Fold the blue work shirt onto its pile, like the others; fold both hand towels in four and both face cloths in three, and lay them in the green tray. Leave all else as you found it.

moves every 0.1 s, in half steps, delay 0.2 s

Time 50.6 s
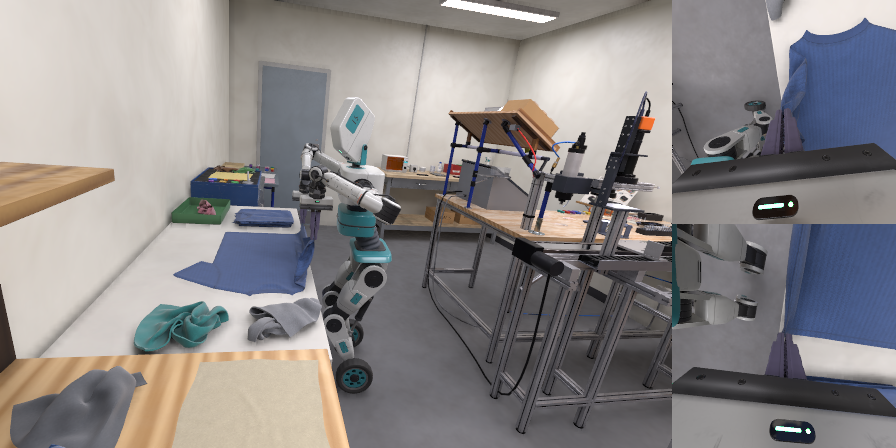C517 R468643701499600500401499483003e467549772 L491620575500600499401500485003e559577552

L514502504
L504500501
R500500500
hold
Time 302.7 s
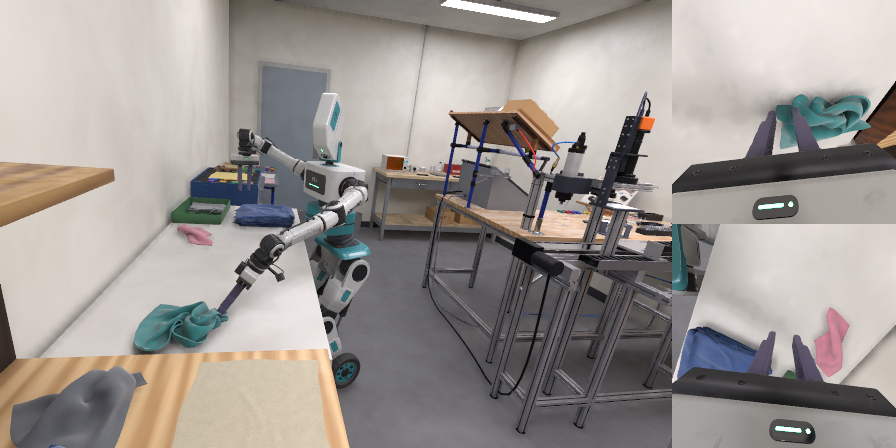C517 R392596671500600499415499447032e401545745 L420658491446583486505486401030e506587557

hold
L500502500
L498504500
L498506500
L498506500
L496506499
hold
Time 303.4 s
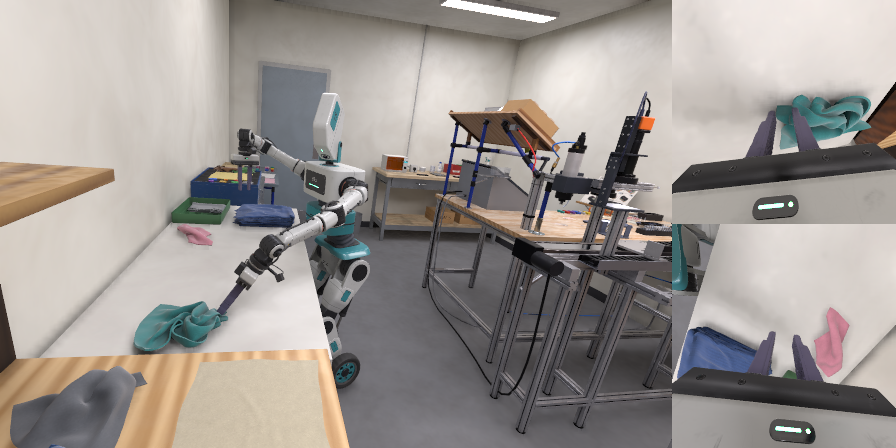C517 R392596671500600499415499447032e401545745 L420659491446583485505486401030e505587557

L498504502
L498504500
L498504500
L498504502500500500500
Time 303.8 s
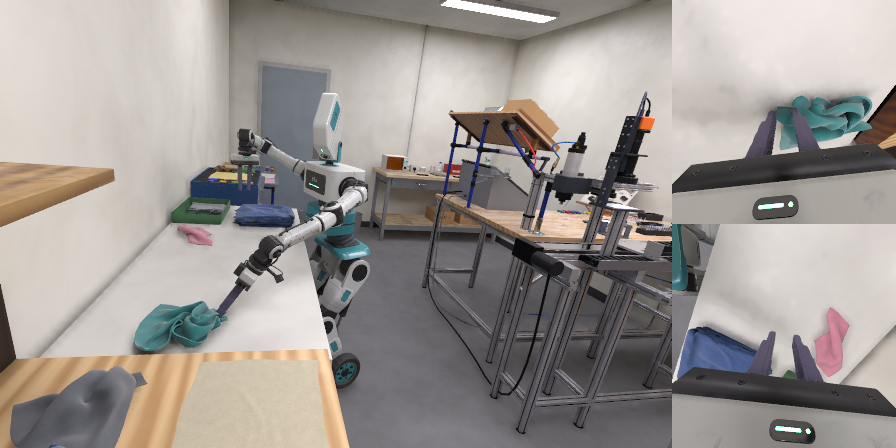C517 R392596671500600499415499447032e401545745 L420659491446583485505486401030e503588558

hold
L500504500
hold
L498506500500500500497
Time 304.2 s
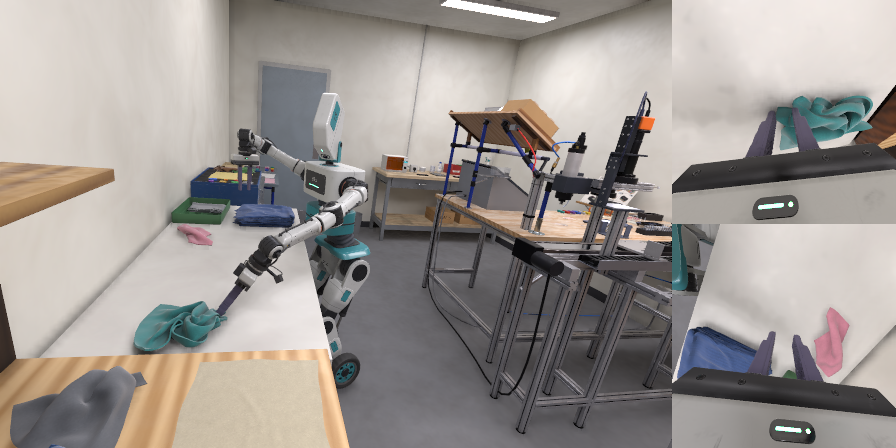C517 R392596671500600499415499447032e401545745 L419659491446583485505485401030e503588558

L498506500500500500490
L500506500500500500497
hold
L500504500502500500509
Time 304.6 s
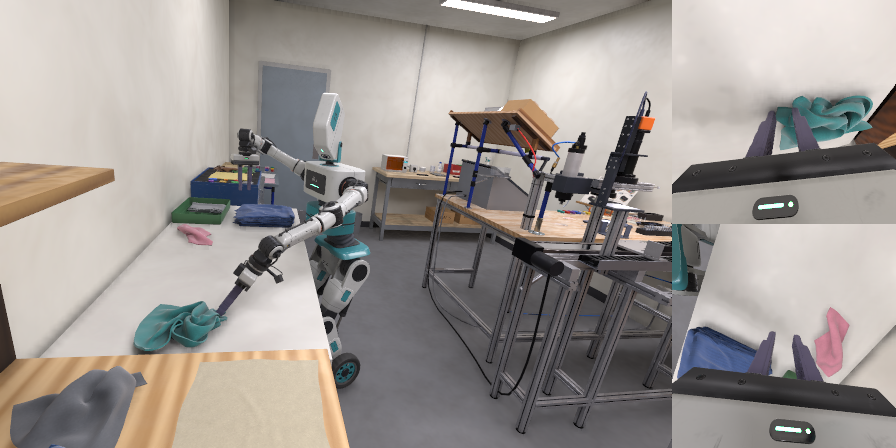C517 R392596671500600499415499447032e401545745 L419660491446583485505485401020e503588558

hold
hold
hold
hold
